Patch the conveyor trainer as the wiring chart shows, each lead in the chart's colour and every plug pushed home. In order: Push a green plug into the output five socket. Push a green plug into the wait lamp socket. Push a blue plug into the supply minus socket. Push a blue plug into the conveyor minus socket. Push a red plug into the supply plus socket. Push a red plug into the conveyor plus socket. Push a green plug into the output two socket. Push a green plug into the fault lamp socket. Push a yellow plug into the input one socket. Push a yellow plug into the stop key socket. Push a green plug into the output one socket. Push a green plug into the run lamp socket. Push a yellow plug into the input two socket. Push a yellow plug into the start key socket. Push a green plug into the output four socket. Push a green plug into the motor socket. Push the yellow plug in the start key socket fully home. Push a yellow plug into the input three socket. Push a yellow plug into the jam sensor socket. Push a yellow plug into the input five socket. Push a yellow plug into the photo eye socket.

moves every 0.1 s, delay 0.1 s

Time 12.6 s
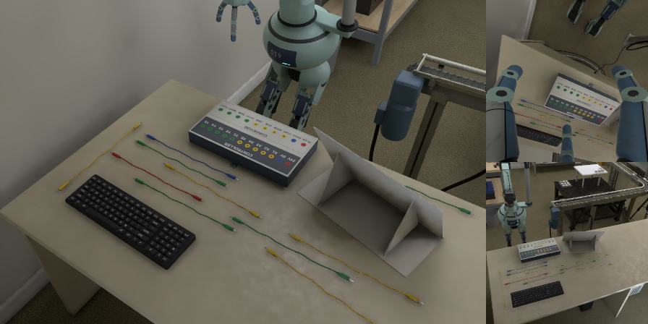C546 R494707618499600500579501439142t500418647i571541647m429541647e543606678

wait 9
Rt500501500i499500500m501500500
R500497500t500512500i490494500m510494500
R500495500
R500496500t500511499i491495499m509495499
Rt500507499i491495499m509495499
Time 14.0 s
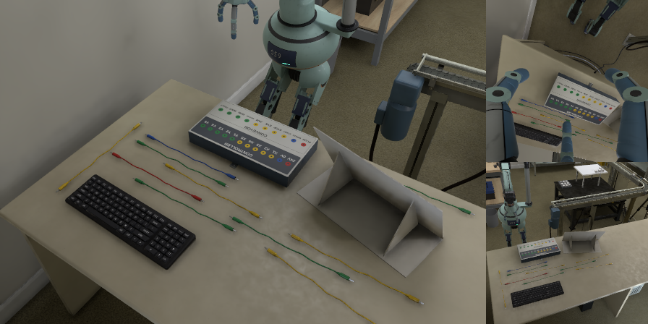C546 R494706618499600500579501439124t500430647i561535647m439535647e544606678

Rt500506500i490495500m510495500
Rt500505500i490494500m510494500
Rt500506500i489494500m511494500
Rt500507500i490494500m510494500
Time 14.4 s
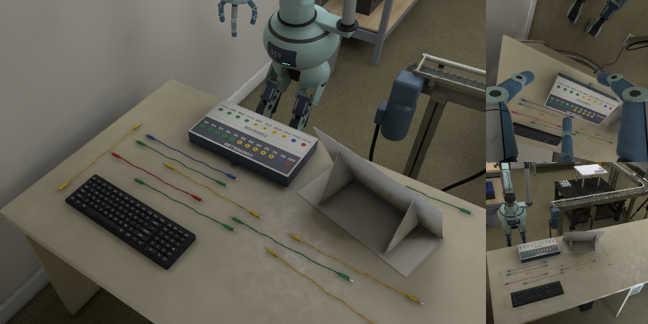C546 R494706618499600500579501439104t500437647i551529647m449529647e544606678

Rt500508500i490494500m510494500
R500499500t500508500i490494500m510494500
R500494500t500508500i490494500m510494500e500494500
R499485499t500509500i490494500m510494500e500485500
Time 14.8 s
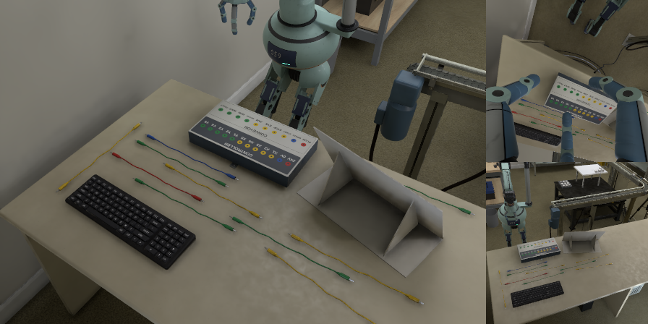C546 R494705618499600500579501439079t500446646i539522647m461522647e544606678

R498477498t500510500i490494500m510494500e500477500
R498477498500500500500t500512500i490494500m510494500e500475500
R500479499t500512500i489494500m511494500e499476499
R501486501t500512500i489494500m511494500e498477498
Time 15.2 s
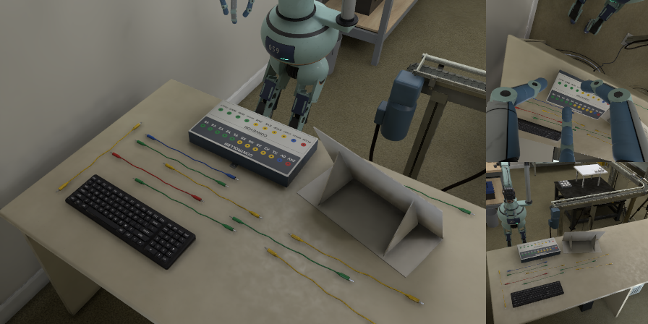C546 R494695617499600499579501439053t500459647i527516647m473516647e544598678

R501497502t500512500i489494500m511494500e498487497
R501501502t500512500i495497500m505497500
Rt500512500i495497500m505497500
R502498502500500500500t500512500
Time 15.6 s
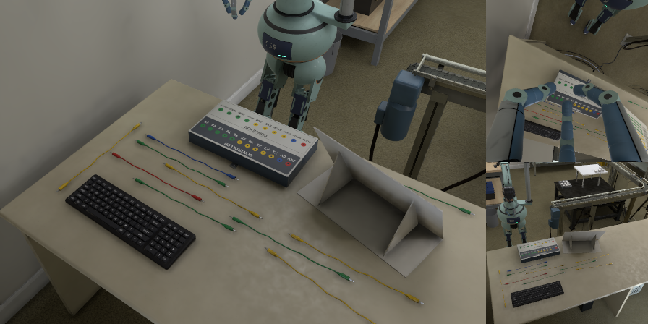C546 R494694618499600500579501439028t500474647i517510647m483510647e543591677

Rt500506497i490494495m511494495
Rt500515492i477487486m523487486
R500499498t500504498i495497497m505497497
R511496495498504500500t500510497i491495495m509495495
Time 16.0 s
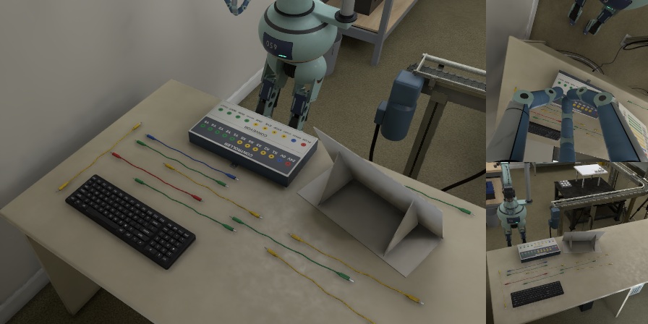C546 R494694618499600500579501439000t500488642i506502642m494502642e543592678

R523492490497509501500t500509497i488495493m512495493
R533489486495514501500t500495504i507506505m492506505
R538488485493519501500i509506505m491506505
R538488487493521501500
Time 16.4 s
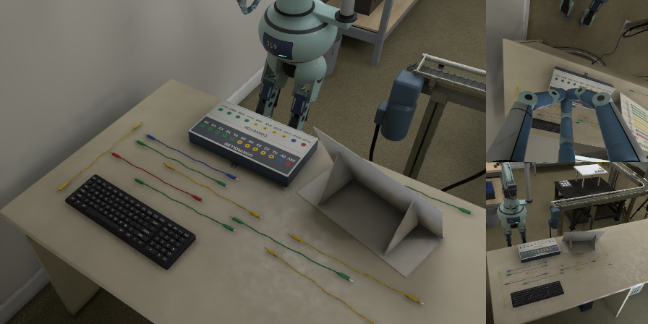C546 R505690613497600494568498427003t500488644i508504644m492504644e546591682

R535489490493520501500
R533490491494518502500i501501500m499501500
R532491493495516502500
R528491495496512501500
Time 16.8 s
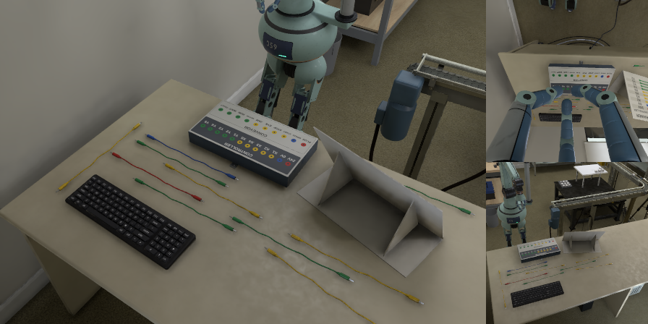C546 R520686608491599486545492411016t500484647i514508646m486508647e550591692

R524492496497509501500
R518494497498507501500
R514496498498504500500
R508498499499502500500
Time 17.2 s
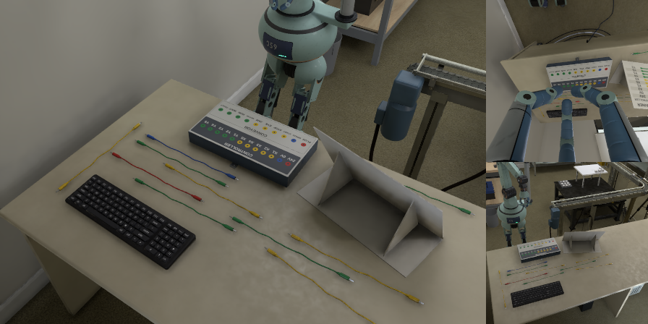C546 R529683606486598483533489406016t500484647i514508646m486508646e548592697

hold
hold
hold
B502501500
B511503502
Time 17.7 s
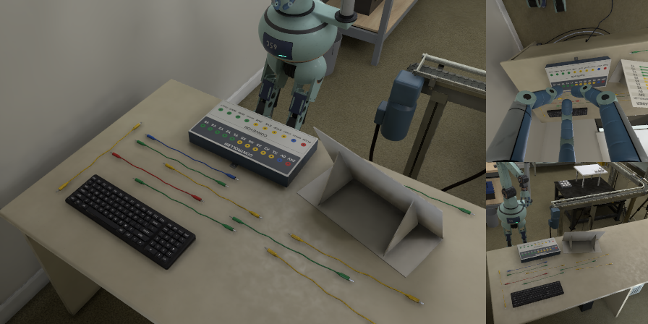C546 R530682606486598483532488406016t500484647i514508646m486508646e548592697

B524507504
B537511506
B547515508
B554517509
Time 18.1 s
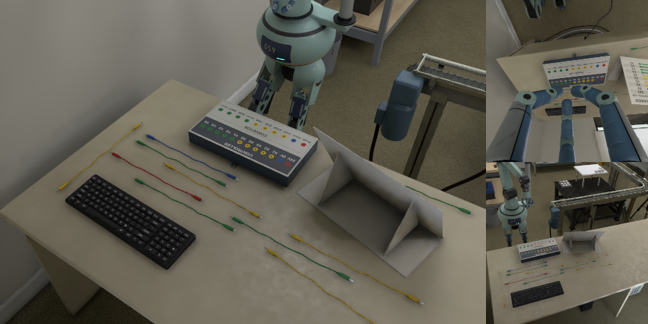C546 R528682598486597482533488406016t500484647i514508646m486508646e544592689

B558518510
B558517509
B555517509
B551516509
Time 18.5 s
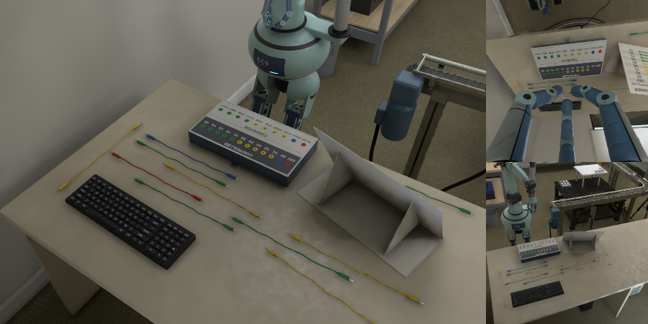C546 R521682572487598483535488407016t500484647i514508646m486508646e535592664

B542513507
B532509505
B518505503
hold
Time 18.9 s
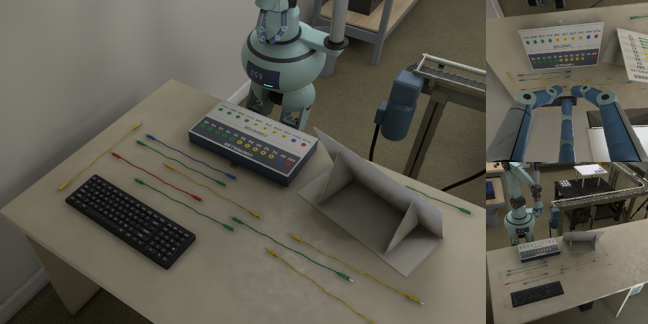C546 R517683552488598483537488408016t500484647i514508646m486508646e529592645

hold
hold
hold
R499500498
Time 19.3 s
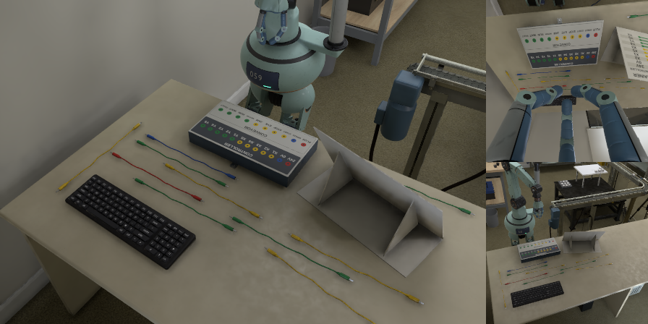C546 R517682553487598482538488408016t500484647i514508646m486508646e528592644

hold
hold
R495487496501503500500
R488479489503508500500
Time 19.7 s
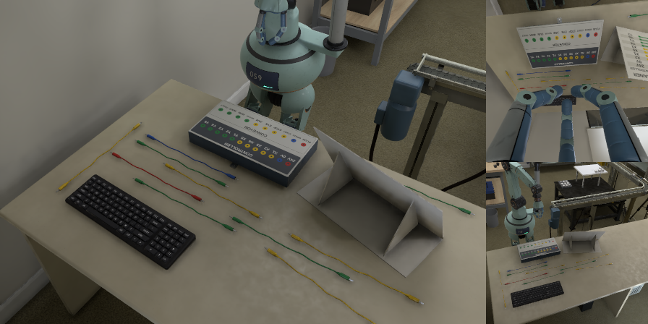C546 R516682552487598483537488408016t500484647i514508646m486508646e528592644

R480494481506516501500
R474516475509524501500
R475530475510527500500
R479536480510527499500
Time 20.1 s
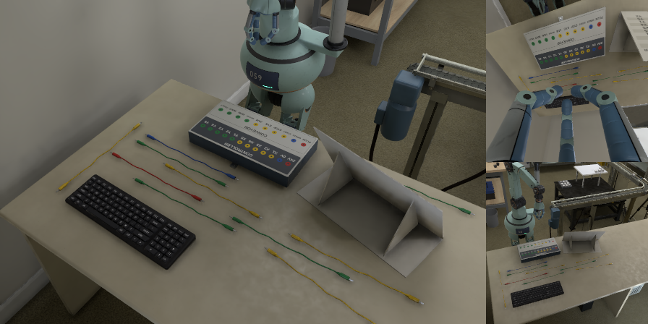C546 R509680545485599494516496401016t500484647i514508646m486508646e527591630

R483536484509527498500
R484535486508527498500
R484534486508527497500
R485533486508526495500
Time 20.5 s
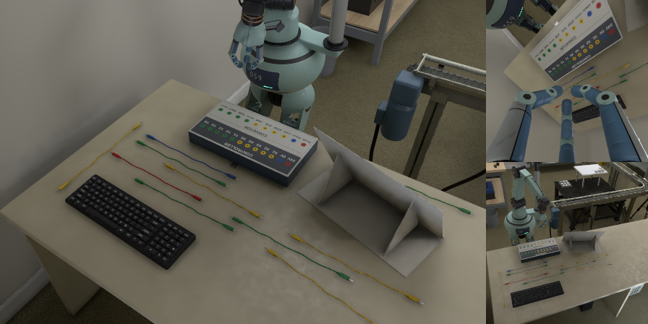C546 R500697537491598516470513406016t500484647i514508646m486508646e521598600

R485532487508527494500
R485532487507527494500
R485531488506527493500
R485531488506527492500
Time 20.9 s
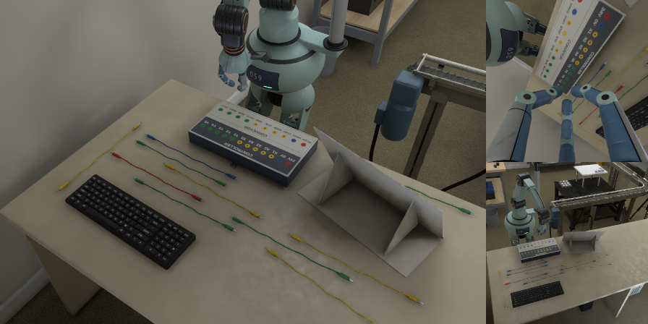C546 R494711532509596528437527427016t500484647i514508646m486508646e511609583

R485530488505526492500
R485530489504527491500
R484530489502527491500
R484532489502527491500
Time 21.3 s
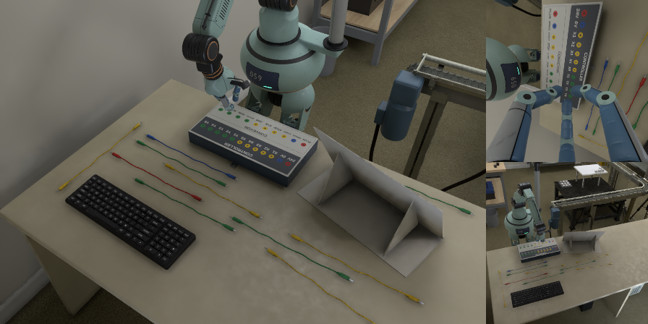C546 R489722527530591528420540456016t500484647i514508646m486508646e501618575

R484533489501527490500
R484533489500527490500
R483533489498527490500
R483535489497527490500
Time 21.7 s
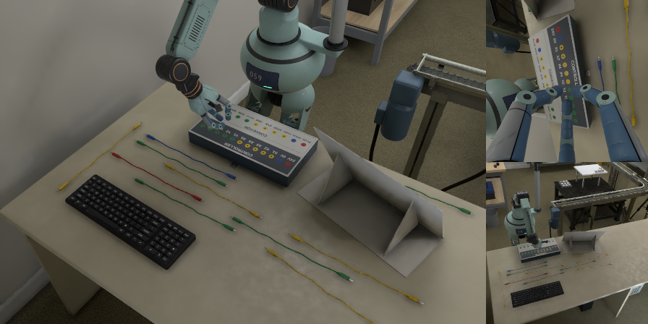C546 R482736522552585513416553491016t500484647i514508646m486508646e488631570

R482538489497528490500
R481540488496528491500
R481545488494528492500
R482549488494527492500
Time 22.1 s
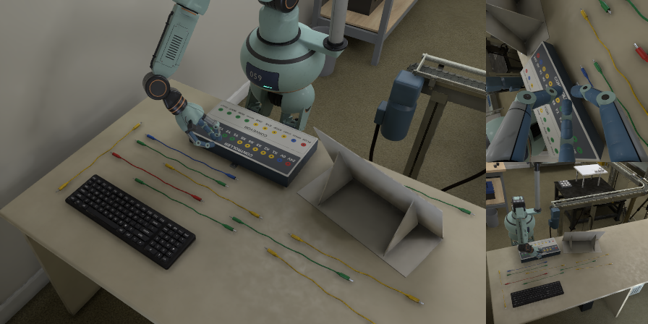C546 R474754515564574482430567524016t500484647i514508646m486508646e473648570

R486546491495521494500
R492540494496515497500
R497530497497508499500
R500522500
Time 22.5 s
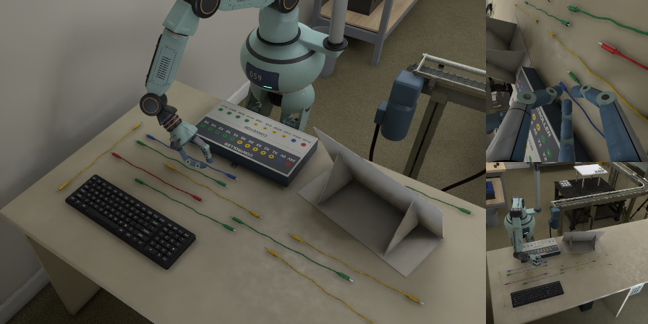C546 R469771511563567461444574537016t500484647i514508646m486508646e467660570

R500511500
R500504500
hold
hold
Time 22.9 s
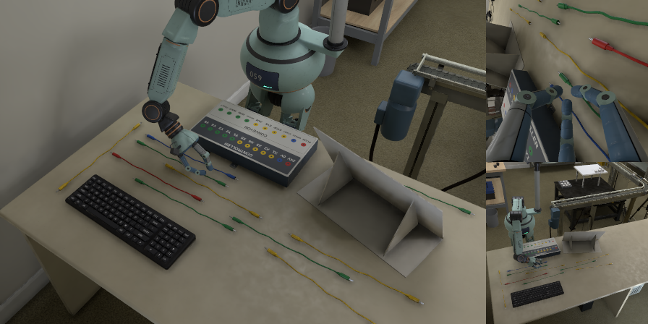C546 R468777511562567459445575537016t500484647i514508646m486508646e466665570

R505502498
R510505495500501501500
R514508493
R516510491
